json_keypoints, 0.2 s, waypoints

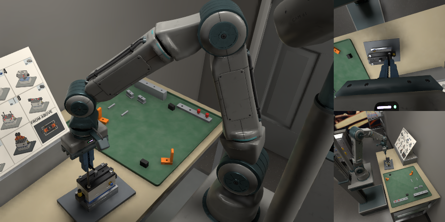R 410 211 197, 0 0 -100, 17 99 0, 4. Base. Camera -101 662 922, 41 -67 -62, -81 -58 8
{"arm": {"points": [410.6, 210.6, 316.8, 408.4, 198.7, 196.8, 412.6, 222.6, 196.8]}, "base": [0.0, 0.0, 0.000]}

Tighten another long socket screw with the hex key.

{"arm": {"points": [410.4, 211.6, 311.0, 402.5, 204.8, 191.0, 417.9, 217.7, 190.9]}, "base": [0.1, 0.1, 0.001]}
